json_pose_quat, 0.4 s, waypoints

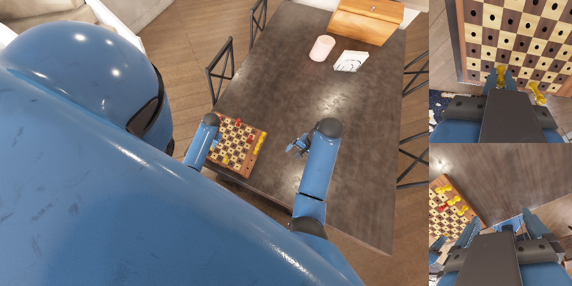R 531 -11 206, 0 0 -100, 0 -100 0, 94. L 363 342 60, 0 0 -100, 29 -96 0, 19. Camera 75 44 911, 32 31 -89, 69 -72 0
{"right": {"position": [0.531, -0.011, 0.206], "rotation": [0.000, 1.000, 0.000, 0.000], "gripper": 0.094}, "left": {"position": [0.363, 0.342, 0.060], "rotation": [0.002, -0.989, -0.146, 0.000], "gripper": 0.019}}

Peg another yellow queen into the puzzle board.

{"right": {"position": [0.532, -0.011, 0.206]}, "left": {"position": [0.364, 0.341, 0.056], "rotation": [0.000, -0.989, -0.146, 0.000], "gripper": 0.000}}
